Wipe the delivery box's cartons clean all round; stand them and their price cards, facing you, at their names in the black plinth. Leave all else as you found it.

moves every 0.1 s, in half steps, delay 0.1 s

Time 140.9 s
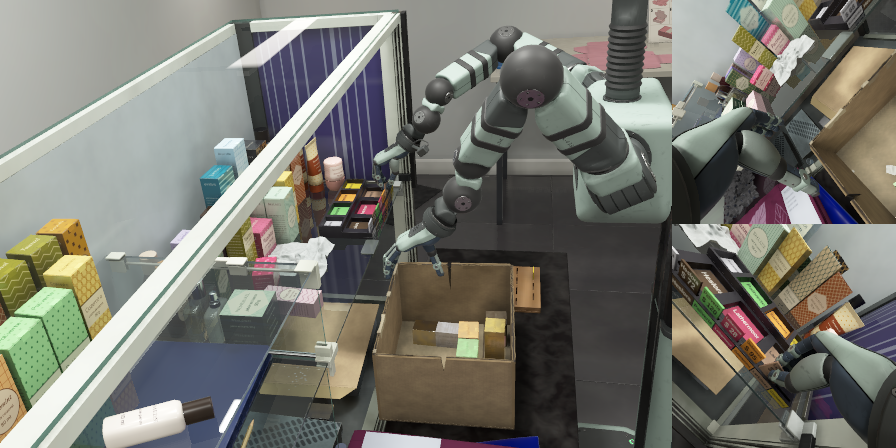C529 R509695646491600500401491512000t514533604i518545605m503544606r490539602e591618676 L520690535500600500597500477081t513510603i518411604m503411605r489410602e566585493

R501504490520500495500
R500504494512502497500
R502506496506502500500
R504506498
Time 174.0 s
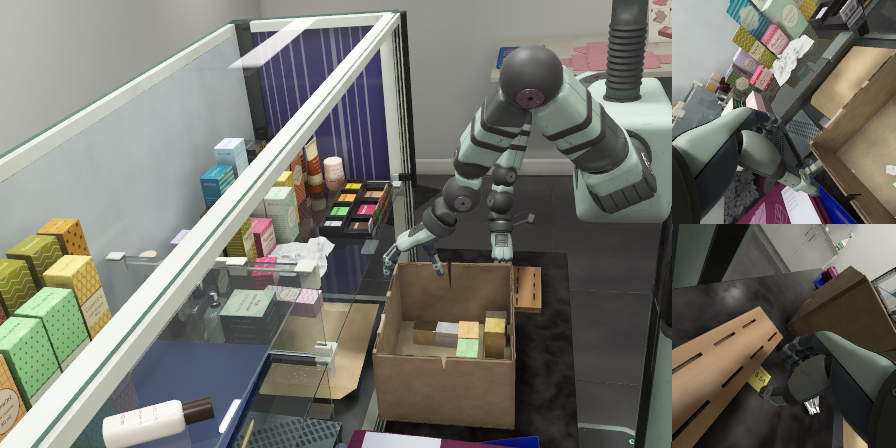C529 R585769642500600500484500401045t512511604i518568606m503568606r490568603e606656686 L520690535500600500597500477081t513510603i518411604m503411605r489410602e565585493

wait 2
Rt500497500i499503500m500496498r500499499
Rt500491501i498510501m500482490r500487495
Rt500484500i496516500m501471474r501471481
Rt500482499i496516498m502475466r501469465
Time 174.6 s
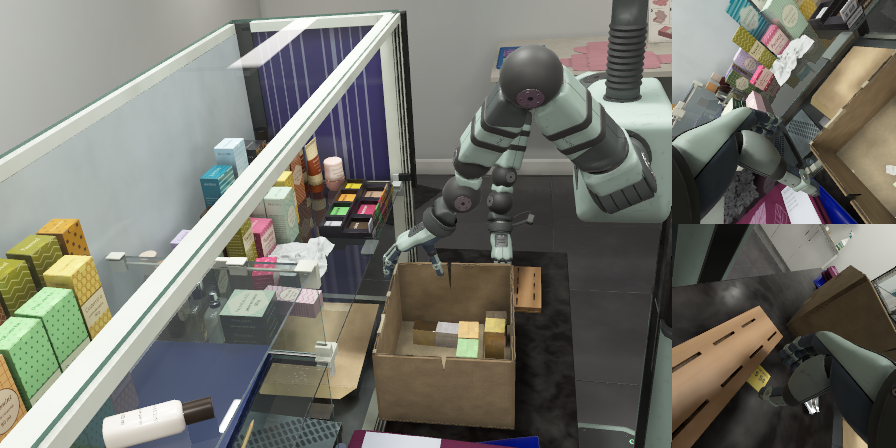C529 R585769643500600500484500401048t512505605i517576606m503556599r490560599e606656686 L520690535500600500597500477081t513510603i518411604m503411605r489410602e565585493

Rt500487498i497510497m501488471r501481462
Rm501496485r500493473
Rm500498494r501499488
Rm500499495r501500495
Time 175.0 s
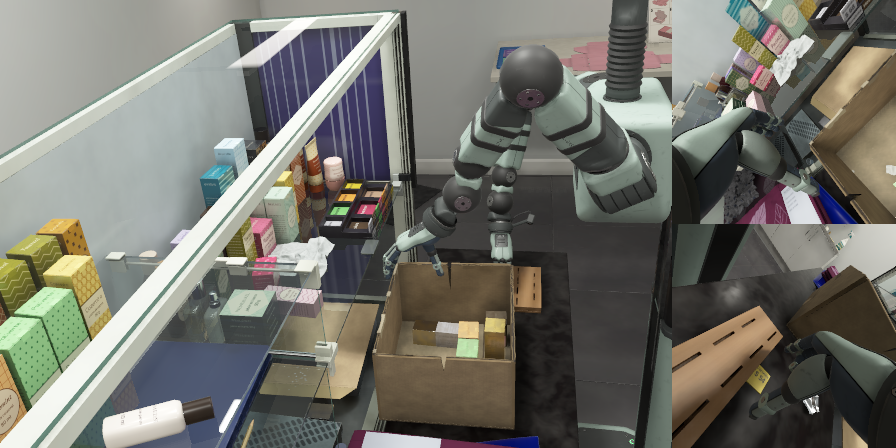C529 R585769643500600500484500401059t512490603i513586605m505537566r491534559e606656686 L520690535500600500597500477081t513510603i518411604m503411605r489410602e565585493

Rt500501500i499498500
R502502500t500505501i499495499r500500499
R500508498t500508501i500492495
R500512498t500509497i500491490
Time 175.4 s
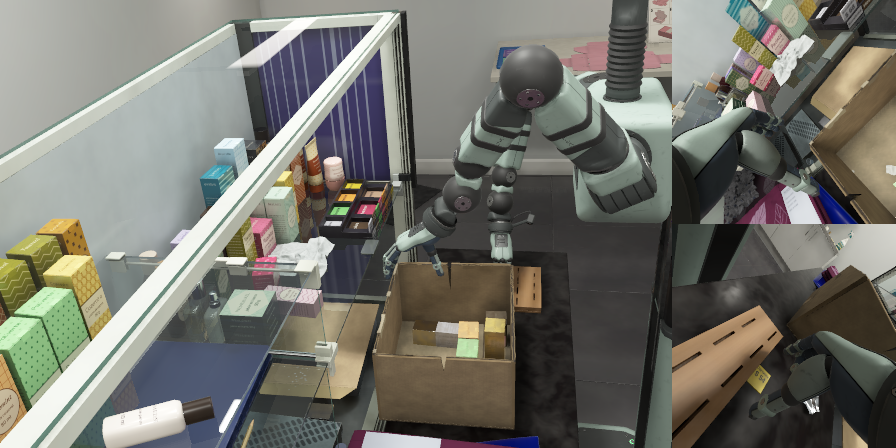C529 R585769643500600500483500401053t512493604i512580606m505536562r492534556e606657686 L520690535500600500597500477081t513510603i518411604m503411605r489410602e565585493

R500514498t500511491i500491487
R498516498t500511488i500496493
R500518496t500509489i500497495
R500518498t500503495i500498498
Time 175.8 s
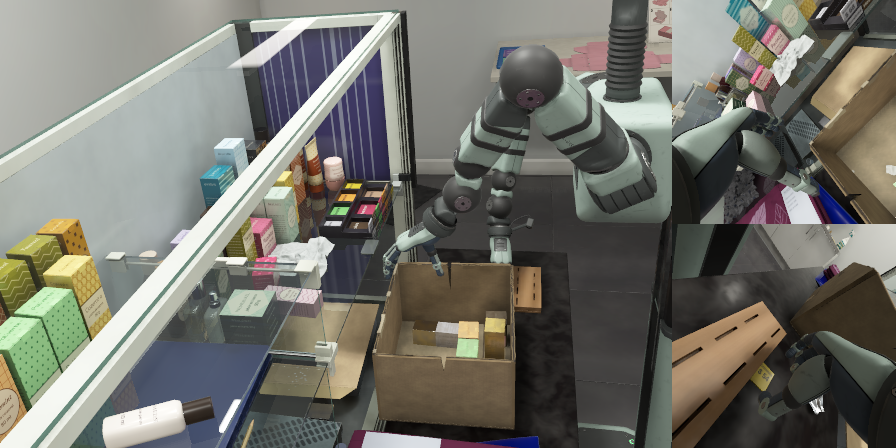C529 R585773642500600500484500401034t513507595i512570594m505536562r492534556e604660684 L520690535500600500597500477081t513510603i518411604m503411605r489410602e565585493

R500516498t500501499i500500499
R498512498t500502500i500497499m500500499r500500499
R500508498t500501499i500501500m500500501r500500499
Rt500502500i500498500m501500500
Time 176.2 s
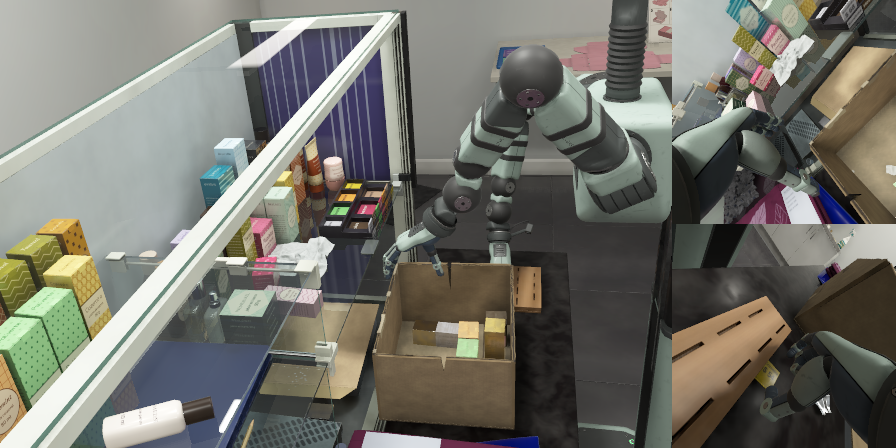C529 R584776642500600500483500401030t513510592i513568592m505536562r492534555e603663683 L520690535500600500597500477081t513510603i518411604m503411605r489410602e565585493

Rt500500499i500501500m500500501r500500501
R502500498500498500500t500500499r500500501
hold
hold
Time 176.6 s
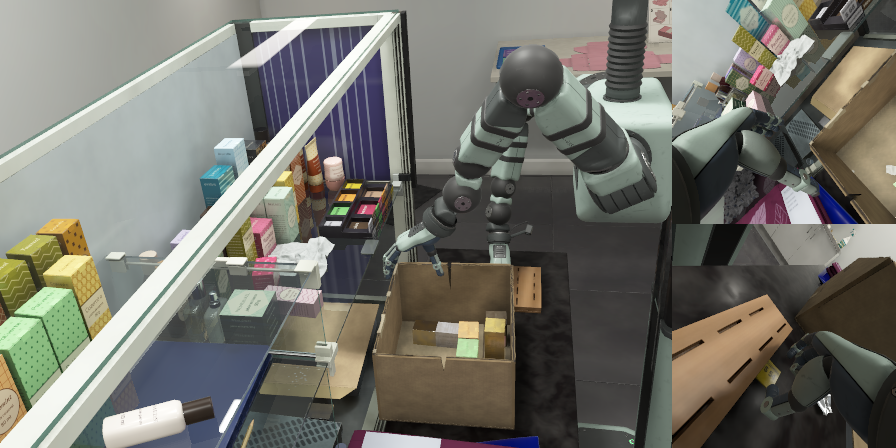C529 R584777642500600500484500401029t513510591i513568592m505536563r492534556e603663683 L520690535500600500597500477081t513510603i518411604m503411605r489410602e565585493

R502498500
R502500500
R502504500
R502506498
R502508498
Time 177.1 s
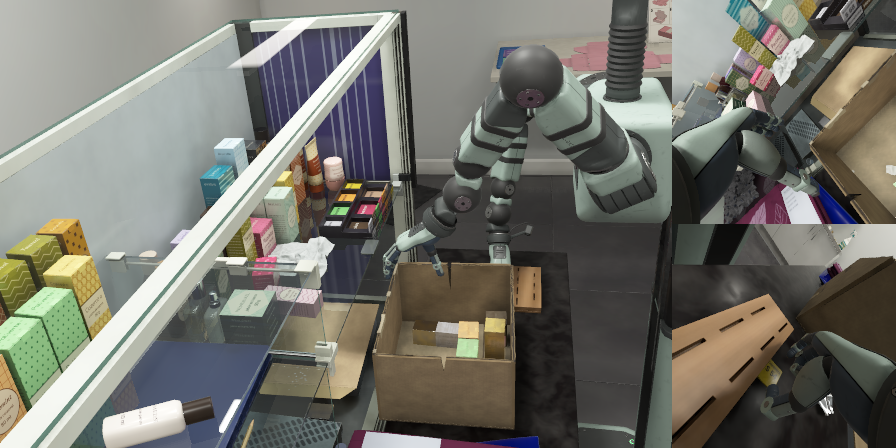C529 R584778642500600500484500401029t513510591i513569592m505536563r492534556e603663683 L520690535500600500597500477081t513510603i518411604m503411605r489410602e565585493

R502510500
R502508500
R502508498
R502510500
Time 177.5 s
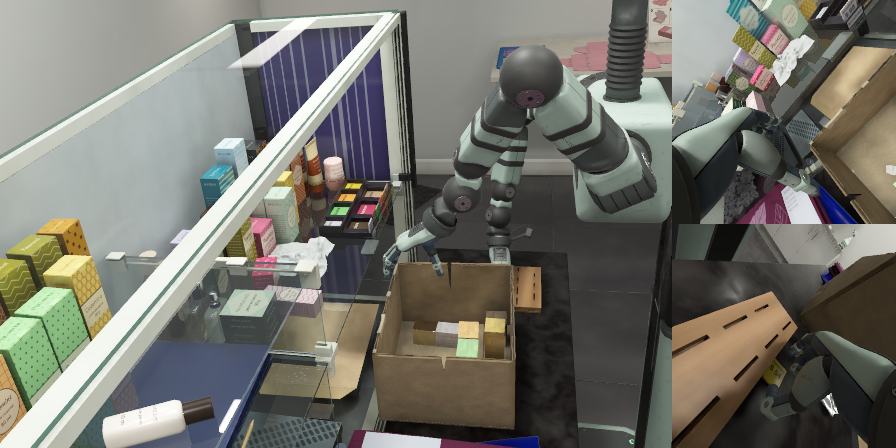C529 R584780642500600500484500401029t513510591i513569592m505536563r492534556e602665682 L520690535500600500597500477081t513510603i518411604m503411605r489410602e565585493

R502508500
R502506498
R502508498
R500508500
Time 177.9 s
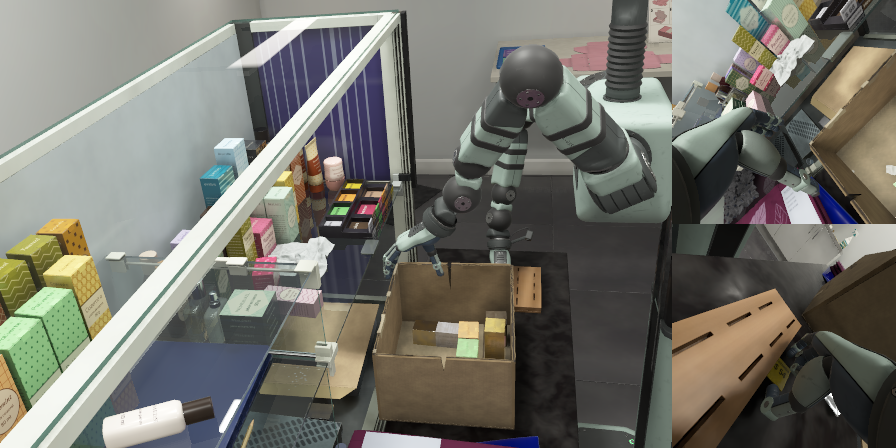C529 R585782642500600500484500401029t513510591i513569592m505536563r492534556e602667681 L520690535500600500597500477081t513510603i518411604m503411605r489410602e565585493

R500506500
R502498500
Ri500499500
R500500500i500499500
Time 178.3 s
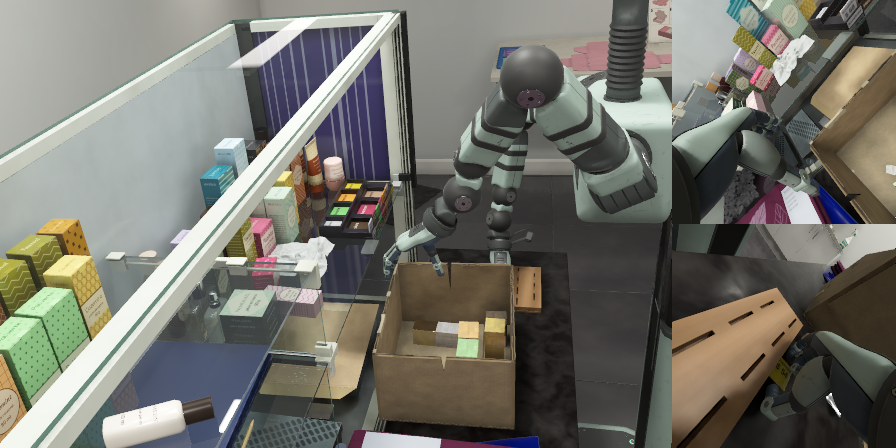C529 R585782642500600500484500401029t513510591i513569591m505536563r492534556e602668681 L520690535500600500597500477081t513510603i518411604m503411605r489410602e565585493

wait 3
Rt500501500
Rt500504500i500496500
Rt501505500i501495500
Rt501505500
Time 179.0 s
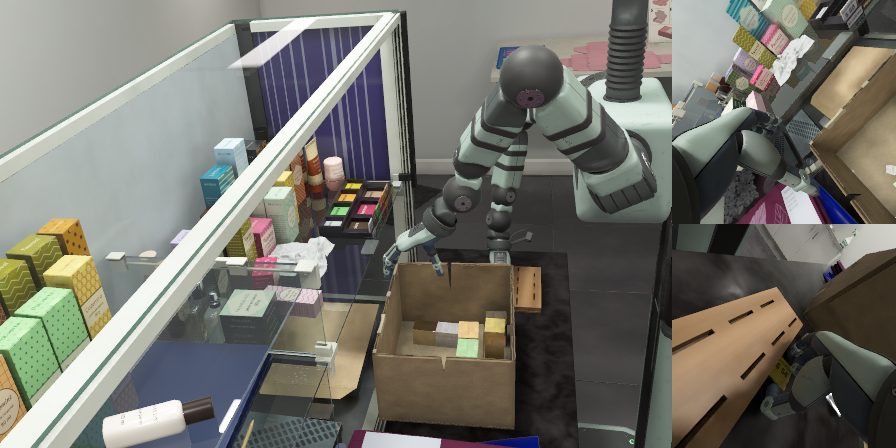C529 R584783642500600500484500401026t513512591i513566591m505536563r492534556e602668680 L520690535500600500597500477081t513510603i518411604m503411605r489410602e565585493

Ri501495500
Rt500502500i500495500
Ri500495500
Rt500502500i500495500
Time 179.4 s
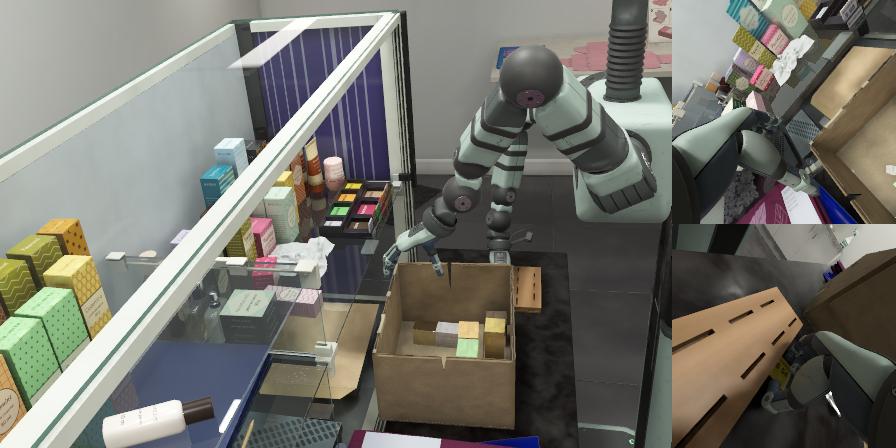C529 R584783642500600500484500401019t514517591i514560591m505536563r492534556e602668680 L520690535500600500597500477081t513510603i518411604m503411605r489410602e565585493

Rt500499500i500499500
Rt500502499i500498499m500500498r500500498
Rt500503499i500497499m500500497
R502502500t501505499i501496499r500500497
Ri501495499m500500497
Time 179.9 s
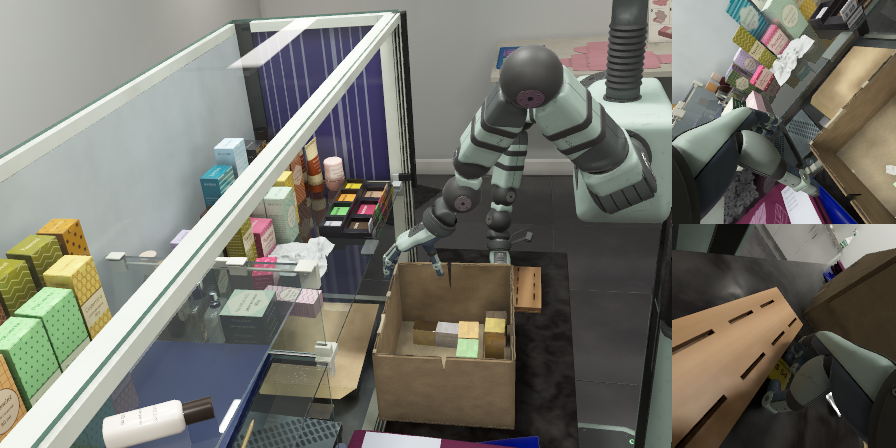C529 R584782642500600500484500401018t513517591i514559591m505536560r492534554e602668681 L520690535500600500597500477081t513510603i518411604m503411605r489410602e565585493

Rr500500498
Rm500500497r500500498
R502500498r500500498
hold
Rt500503499m500500498r500500498
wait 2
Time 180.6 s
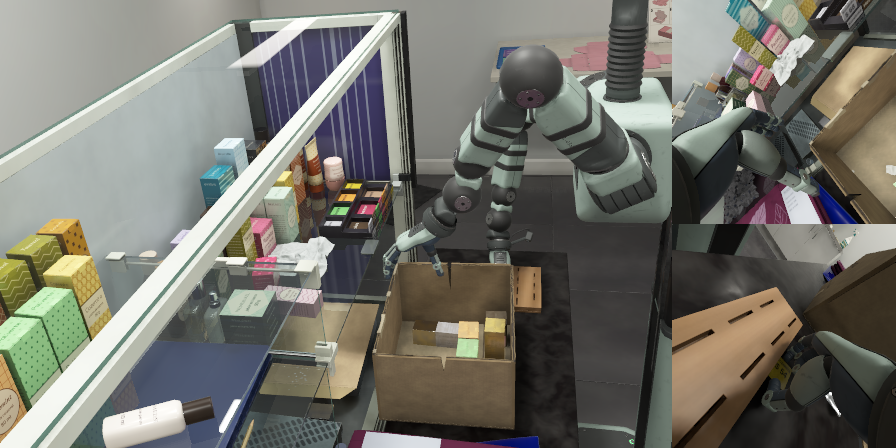C529 R584782642500600500484500401018t514517591i514559592m505536555r492534549e602667681 L520690535500600500597500477081t513510603i518411604m503411605r489410602e565585493

R500498500m500501499r500501499
R500496500
R500490498
R500484498
R500482498
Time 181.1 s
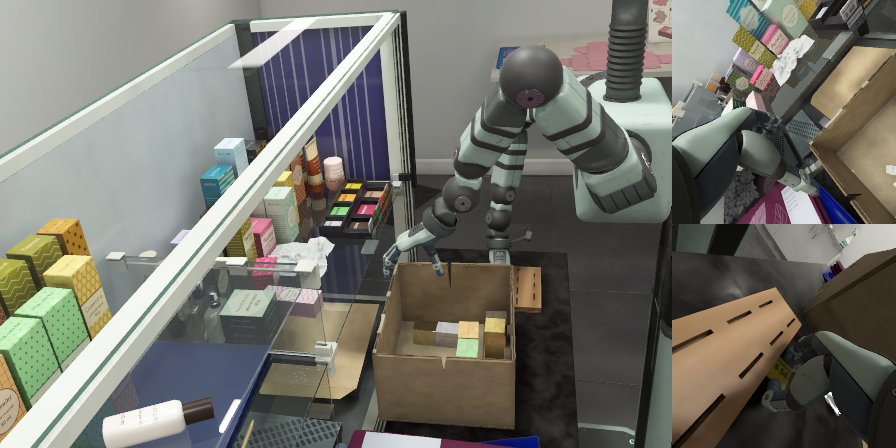C529 R584781642500600500484500401018t514517591i514559592m505537554r492535549e602666681 L520690535500600500597500477081t513510603i518411604m503411605r489410602e565585493

R500480500
R502480500
R500480498500502500500
R502482498500510500500
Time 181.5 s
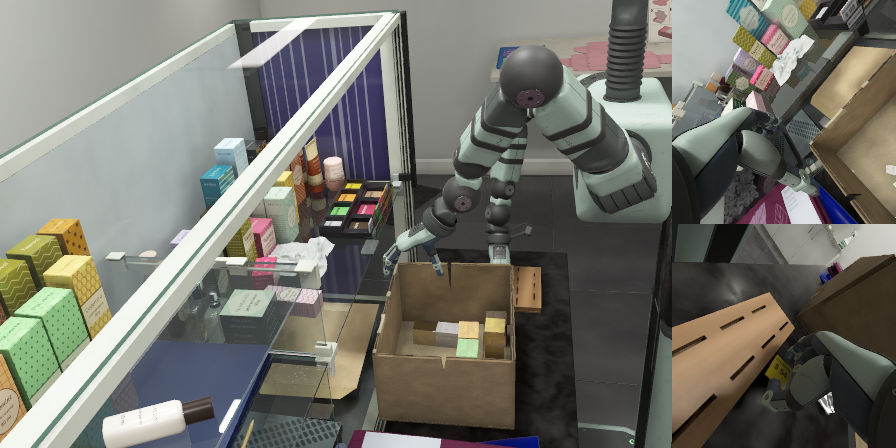C529 R584777642500600500484500401018t514517591i514559592m505537554r492535549e603662683 L520690535500600500597500477081t513510603i518411604m503411605r489410602e565585493

R504484500500522500500
R506490500500536500500
R508496499500550500500
R510498499500558502500
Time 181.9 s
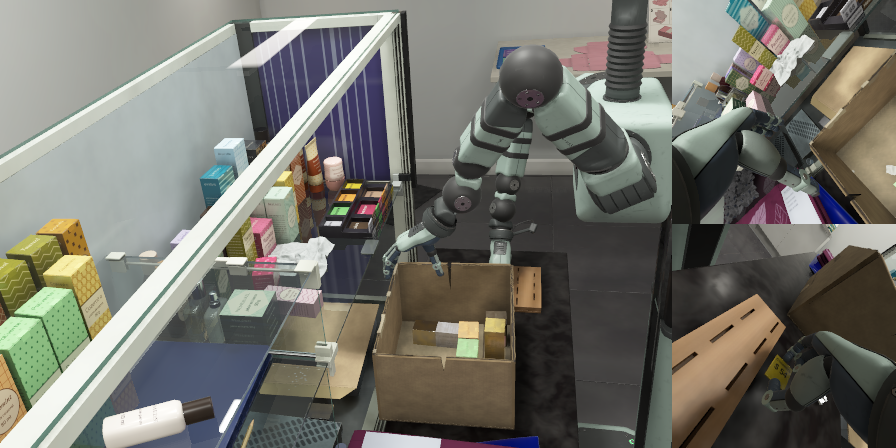C529 R584774642500600500463500407018t514517591i514559592m505537554r492535549e610661686 L520690535500600500597500477081t513510603i518411604m503411605r489410602e565585493

R510498499500562502500
R510498499500562500500
R508498499500562500500e540518503
R508500499502562502500e536522499
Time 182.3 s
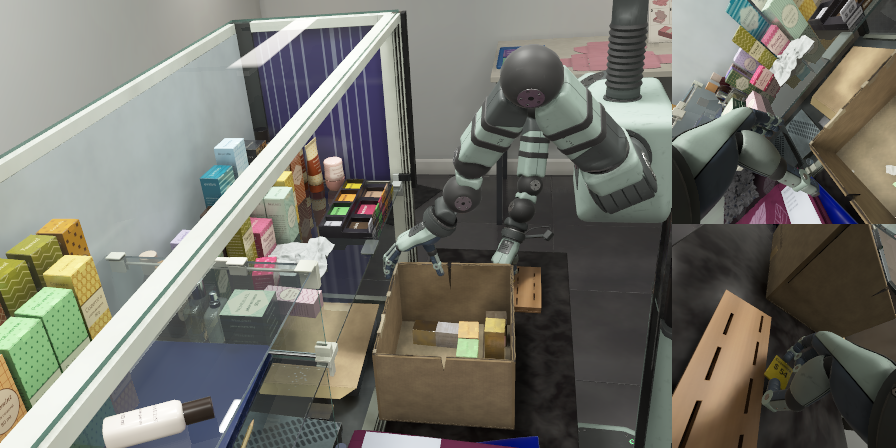C529 R586774642500600500425500434018t514517591i514559592m505537554r492535549e620664688 L520690535500600500597500477081t513510603i518411604m503411605r489410602e565585493

R510500499502562502500
R510498499500562502500
R510498497500562500500
R510500497500560500500
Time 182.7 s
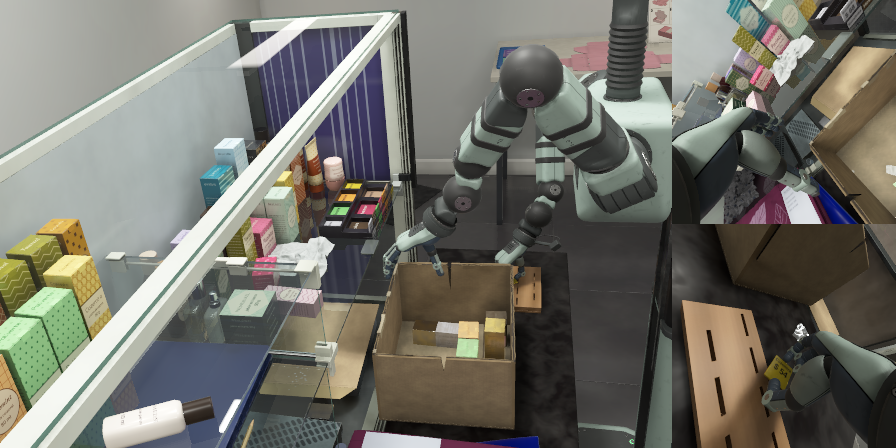C529 R588774643500600500403500477018t514517591i514559592m505537554r492535549e624670686 L520690535500600500597501477081t513510603i518411604m503411605r489410602e565585493

R508500497502556502500
R508502499502546500500
R506506500500532500500
R504506498500516502500
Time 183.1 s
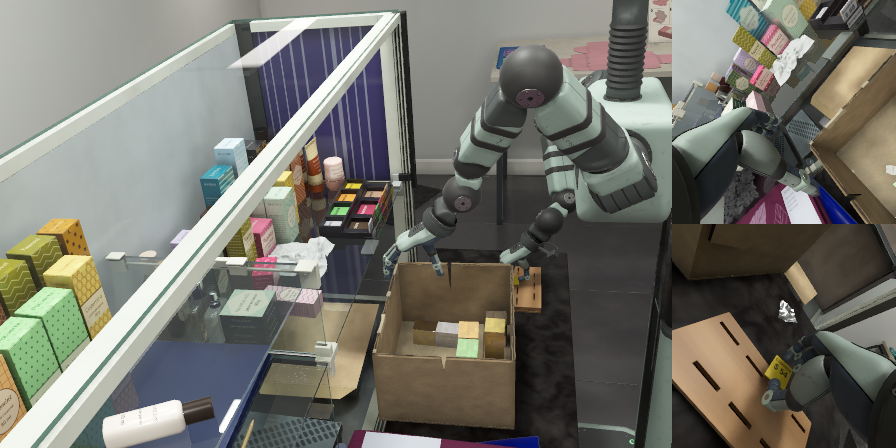C529 R590775643501600500401501516018t514517591i514559592m505537554r492535549e624677683 L520690535500600500597500477081t513510603i518411604m503411605r489410602e565585493

R500504498502506502500
hold
hold
hold
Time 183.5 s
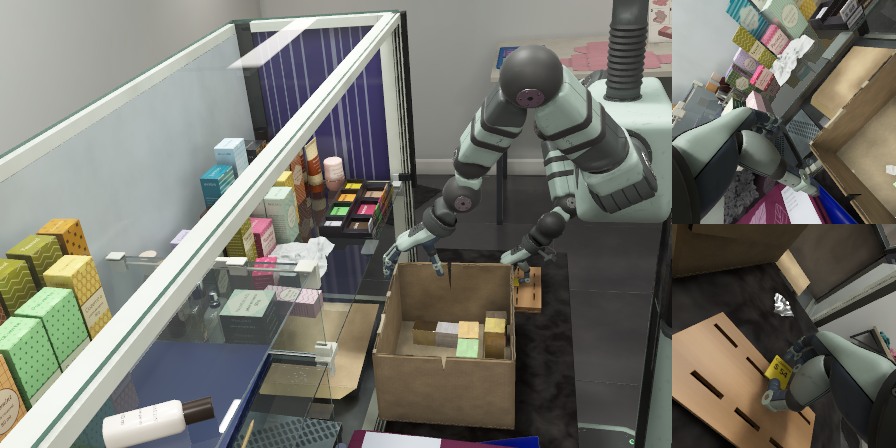C529 R590776643500600500402500521018t514517591i514559592m505537554r492535549e624678682 L520690535500600500597500477081t513510603i518411604m503411605r489410602e565585493

R502500498
R502504498
R500506500500502500500e506504500
R500506500500504500500
R502508500
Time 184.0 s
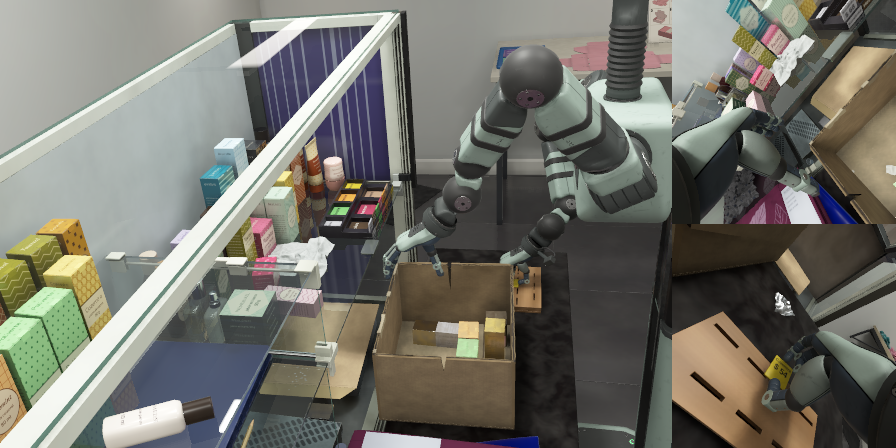C529 R590777643500600500403500523018t514517591i514559592m505537554r492535549e625679682 L520690535500600500597500477081t513510603i518411604m503411605r489410602e565585493

R500506498
R502506498
R502498500
R502498500
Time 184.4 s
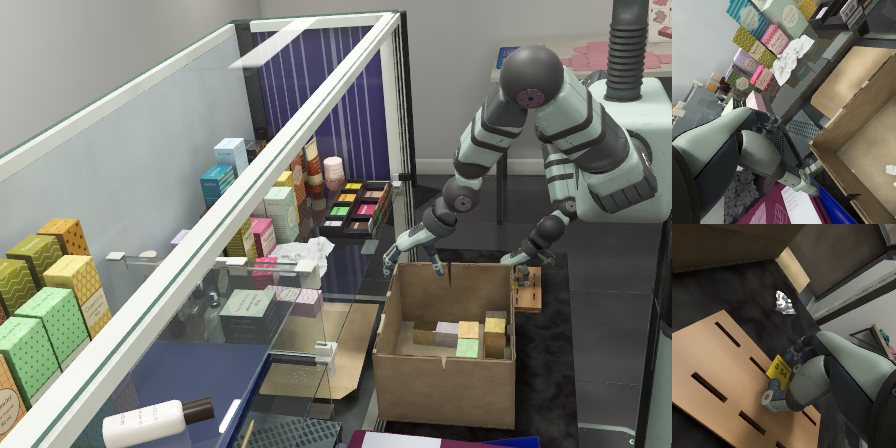C529 R589778642500600500403500523018t514517591i514559592m505537554r492535549e624680682 L520690535500600500597500477081t513510603i518411604m503411605r489410602e565585493

hold
hold
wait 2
Rt499503498r500501499
Rt499502499i500498499
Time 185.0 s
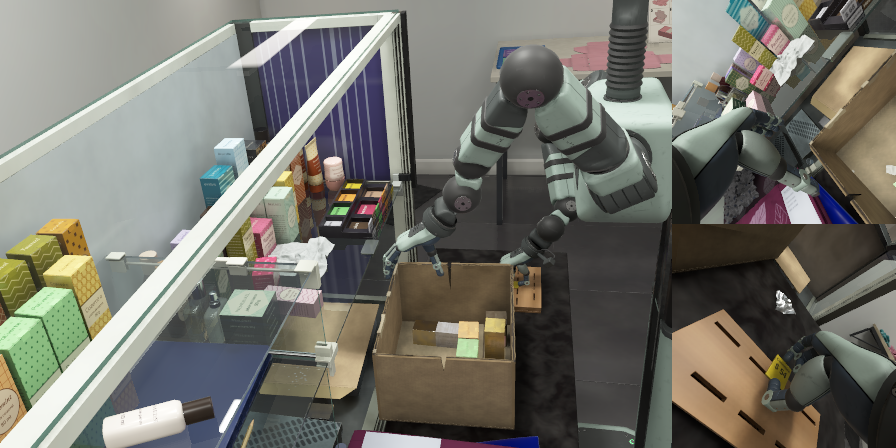C529 R589778643500600500403500523018t514517591i514559592m505537554r492535549e624680682 L520690535500600500597500477081t513510603i518411604m503411605r489410602e565585493

Rt500499500i500499500r500499500
Ri500501500r500499501
Rt500498500
Ri500502500
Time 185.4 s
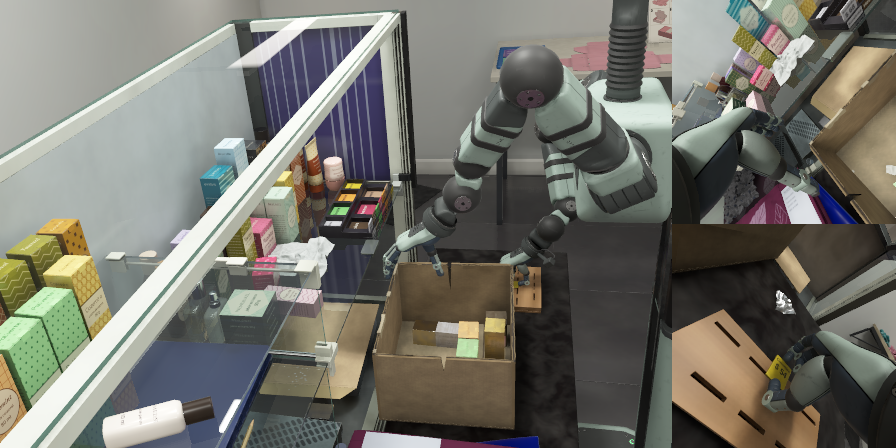C529 R589778643500600500403500523019t514517591i514559592m505537554r492535549e624680682 L520690535500600500597500477081t513510603i518411604m503411605r489410602e565585493

Rt499496500i499505500m500499503r500500503
Rt498494500i499508499m500500505r500499504
Rm500500505r500499505
Rt500498500m500500505
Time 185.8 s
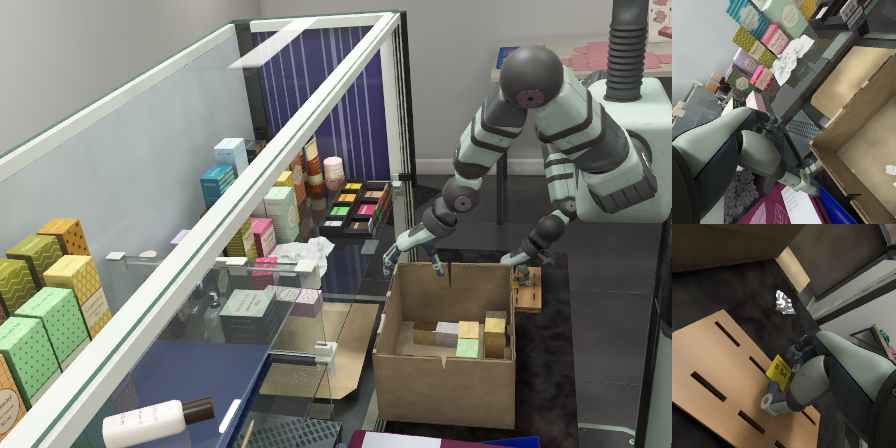C529 R589778643500600500403500523027t513512591i513566592m505537558r492534552e624680682 L520690535500600500597500477081t513510603i518411604m503411605r489410602e565585493

Rr500500503
R502496500
R502492500
R500486498500500498500
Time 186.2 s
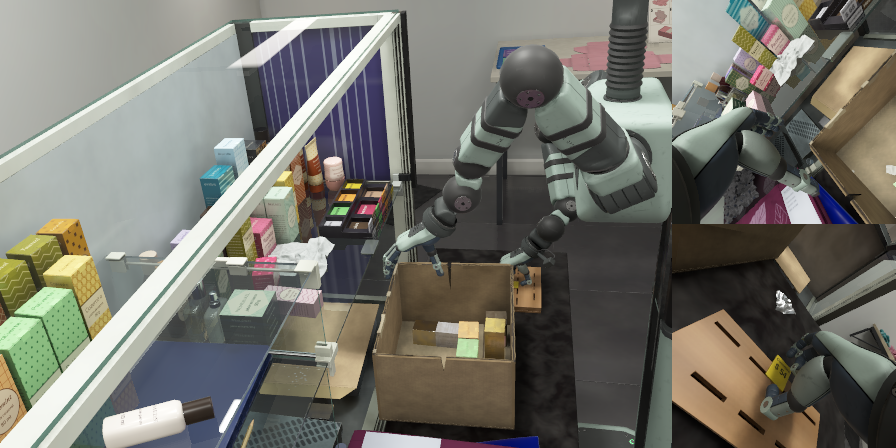C529 R589777643500600500403500523029t513511591i513568591m505537562r492534555e624679682 L520690535500600500597500477081t513510603i518411604m503411605r489410602e565585493

R498480498500500494500
R492474501497500486500
R484470501494500478500
R482470501494500476500
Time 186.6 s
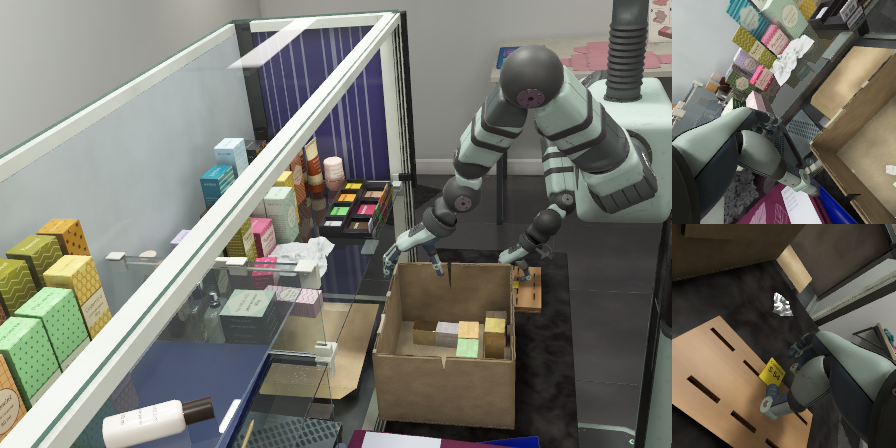C529 R588773643508600499403508523029t513511591i513568591m505537562r492534556e624671686 L520690535500600500597501477081t513510603i518411604m503411605r489410602e565585493

R486476503494502478500
R492484503497500486500
hold
R502498500500500498500
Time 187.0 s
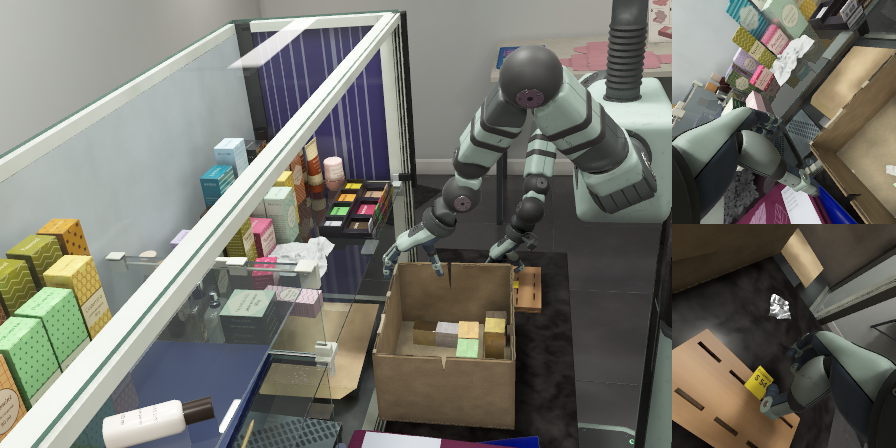C529 R585768643520598496405520522029t513511591i513568591m505537562r492534556e623666688 L520690535500600500597500477081t513510603i518411604m503411605r489410602e565585493

hold
R502498498
R502498498
Rt500499500i500501502m500500501
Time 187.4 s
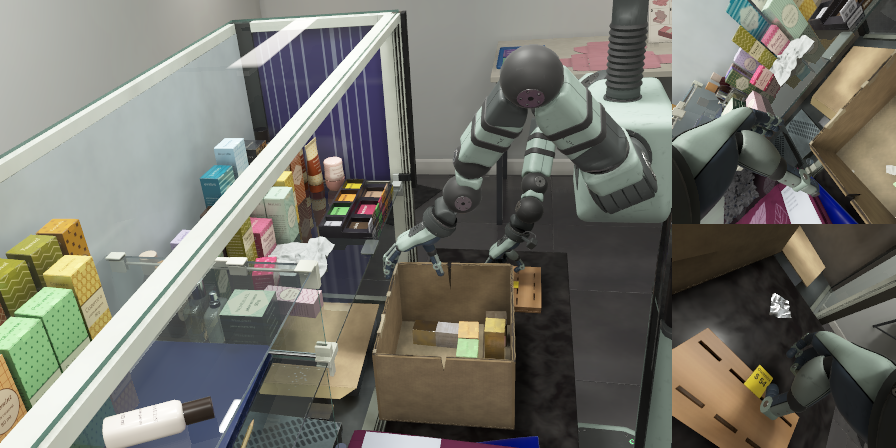C529 R586768643521598495405521522029t513511591i513568591m505537562r492534556e623666688 L520690535500600500597500477081t513510603i518411604m503411605r489410602e565585493

Rt501496507i500506509m500501512r500499505
Rt502489512i502514513m499513531r499502524
Rt501483511i503517510m498539540r498526543
Rt499483506i505513504m499550530r498550540
Ri503506500m500540512r499549522
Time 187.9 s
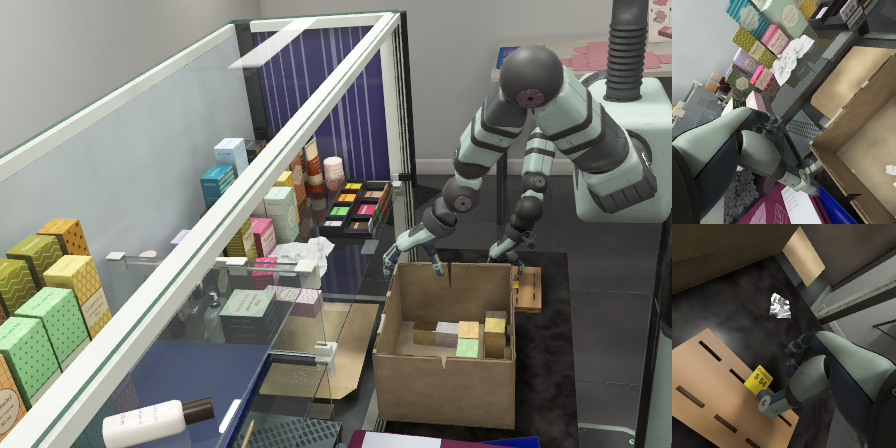C529 R586768643521598495405521522062t515497603i515586604m503558600r491544591e623666688 L520690535500600500597500477081t513510603i518411604m503411605r489410602e565585493

Rm500519501r499534504
Rm500507499
Rm500503500r500507499
hold
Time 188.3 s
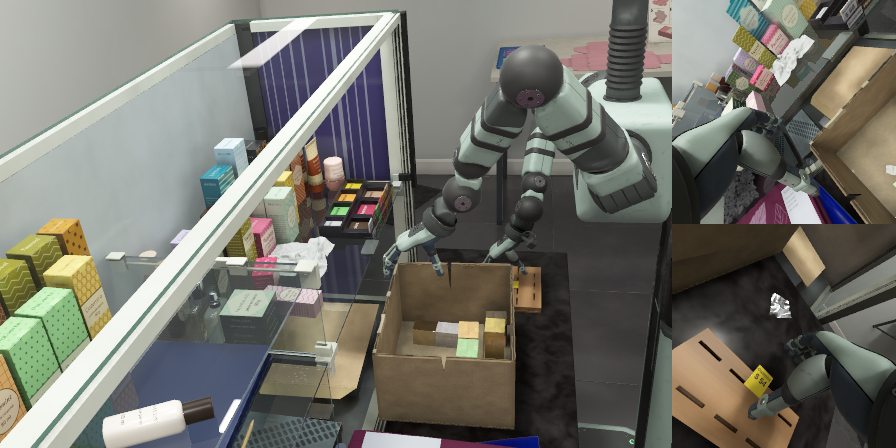C529 R586768643521598495405521522080t513490603i517589604m503588605r489588603e623666688 L520690535500600500597500477081t513510603i518411604m503411605r489410602e565585493

hold
hold
R500500498500500496500t499505501i500496501m500499500r500499500
R498498500497500490500t499509501i500491501m500496500r500496500
R492496501495500482500t500511501i500488501m500492500r500492500
